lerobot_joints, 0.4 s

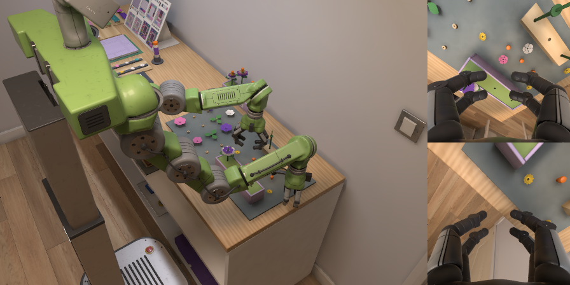R joints 19 36 -14 91 119 149 56, 547 -358 85, 0 0 -100, 72 69 0, 40, tips 18 -28 147, 18 28 146, -18 28 147, -18 -28 146. L joints -31 36 37 26 136 130 -66, 555 -101 139, -9 1 -100, 63 -78 -6, 37, tips 18 26 130, 18 -26 130, -18 -27 130, -18 26 130. Torso joints 764. Base. Camera -178 -898 1180, 42 59 -69, 82 -57 0
{"right_j1.pos": 18.9, "right_j2.pos": 36.0, "right_j3.pos": -14.0, "right_j4.pos": 91.2, "right_j5.pos": 119.1, "right_j6.pos": 148.7, "right_j7.pos": 56.3, "right_grip.pos": 32, "right_thumb_x.pos": 18.3, "right_thumb_y.pos": -27.7, "right_thumb_z.pos": 146.6, "right_index_x.pos": 18.4, "right_index_y.pos": 28.1, "right_index_z.pos": 146.3, "right_middle_x.pos": -18.4, "right_middle_y.pos": 28.1, "right_middle_z.pos": 146.5, "right_ring_x.pos": -18.4, "right_ring_y.pos": -28.0, "right_ring_z.pos": 146.3, "left_j1.pos": -31.1, "left_j2.pos": 35.9, "left_j3.pos": 37.3, "left_j4.pos": 25.6, "left_j5.pos": 135.6, "left_j6.pos": 129.8, "left_j7.pos": -66.2, "left_grip.pos": 29, "left_thumb_x.pos": 18.4, "left_thumb_y.pos": 26.3, "left_thumb_z.pos": 130.1, "left_index_x.pos": 18.4, "left_index_y.pos": -26.5, "left_index_z.pos": 130.1, "left_middle_x.pos": -18.4, "left_middle_y.pos": -26.6, "left_middle_z.pos": 130.1, "left_ring_x.pos": -18.4, "left_ring_y.pos": 26.3, "left_ring_z.pos": 130.3, "t1.pos": 763.8, "forward.pos": 0.0, "left.pos": 0.0, "turn_left.pos": 0.0}

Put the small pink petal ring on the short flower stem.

{"right_j1.pos": 18.9, "right_j2.pos": 36.0, "right_j3.pos": -14.0, "right_j4.pos": 91.2, "right_j5.pos": 119.0, "right_j6.pos": 148.8, "right_j7.pos": 56.2, "right_grip.pos": 32, "right_thumb_x.pos": 18.3, "right_thumb_y.pos": -27.1, "right_thumb_z.pos": 146.5, "right_index_x.pos": 18.4, "right_index_y.pos": 28.2, "right_index_z.pos": 146.3, "right_middle_x.pos": -18.4, "right_middle_y.pos": 28.1, "right_middle_z.pos": 146.5, "right_ring_x.pos": -18.4, "right_ring_y.pos": -28.1, "right_ring_z.pos": 146.3, "left_j1.pos": -30.9, "left_j2.pos": 39.6, "left_j3.pos": 32.7, "left_j4.pos": 22.4, "left_j5.pos": 140.1, "left_j6.pos": 123.2, "left_j7.pos": -81.2, "left_grip.pos": 29, "left_thumb_x.pos": 18.4, "left_thumb_y.pos": 26.1, "left_thumb_z.pos": 130.1, "left_index_x.pos": 18.4, "left_index_y.pos": -26.5, "left_index_z.pos": 130.0, "left_middle_x.pos": -18.4, "left_middle_y.pos": -26.6, "left_middle_z.pos": 130.1, "left_ring_x.pos": -18.4, "left_ring_y.pos": 26.5, "left_ring_z.pos": 130.2, "t1.pos": 763.8, "forward.pos": 0.2, "left.pos": 0.1, "turn_left.pos": 0.0}
